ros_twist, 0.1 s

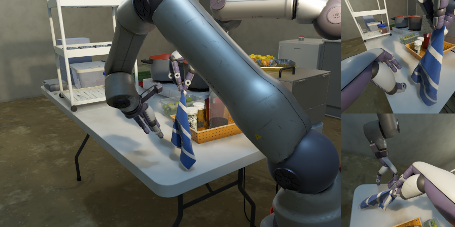R 501 294 267, 2 10 -100, 25 96 10, 0, tips 17 42 138, 23 55 138, 6 53 138, -12 53 134. L 502 378 130, 11 -49 -86, -99 -9 -8, 45, tips 16 -21 137, 25 -82 138, 6 -83 138, -15 -83 134. Camera -368 519 481, 93 -20 -32, -22 -98 -3

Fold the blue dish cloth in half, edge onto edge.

right_twist: {linear: {x: 0.000, y: 0.000, z: 0.000}, angular: {x: 0.00, y: 0.00, z: 0.00}}
right_gripper: {position: 0.000}
right_thumb: {thumb_x: 0.000, thumb_y: 0.000, thumb_z: 0.000}
right_index: {index_x: 0.000, index_y: 0.000, index_z: 0.000}
right_middle: {middle_x: 0.000, middle_y: 0.000, middle_z: 0.000}
right_ring: {ring_x: 0.000, ring_y: 0.000, ring_z: 0.000}
left_twist: {linear: {x: 0.026, y: -0.066, z: -0.040}, angular: {x: 0.00, y: 0.00, z: 0.00}}
left_gripper: {position: 0.045}
left_thumb: {thumb_x: 0.000, thumb_y: 0.000, thumb_z: 0.000}
left_index: {index_x: 0.000, index_y: 0.000, index_z: 0.000}
left_middle: {middle_x: 0.000, middle_y: 0.000, middle_z: 0.000}
left_ring: {ring_x: 0.000, ring_y: 0.000, ring_z: 0.000}
